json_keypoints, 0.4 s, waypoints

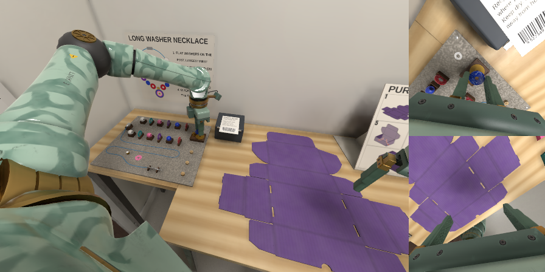R 468 -163 175, 0 0 -100, 0 -100 0, 110. L 515 365 52, -1 0 -100, -54 -84 0, 33. Base. Head 38 42. Camera 149 51 451, 58 46 -67, 62 -79 0
{"right": {"points": [468.2, -162.7, 294.7, 468.0, -97.8, 174.7, 468.0, -227.8, 174.8]}, "left": {"points": [516.0, 364.6, 171.6, 500.7, 342.9, 51.7, 528.9, 387.3, 51.6]}, "base": [0.0, 0.0, 0.000], "head": [0.665, 0.734]}

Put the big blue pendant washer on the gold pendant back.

{"right": {"points": [467.6, -162.2, 295.4, 467.5, -97.3, 175.4, 467.5, -227.3, 175.4]}, "left": {"points": [517.5, 364.2, 169.4, 504.0, 344.3, 49.4, 530.1, 384.8, 49.4]}, "base": [0.0, 0.1, 0.000]}
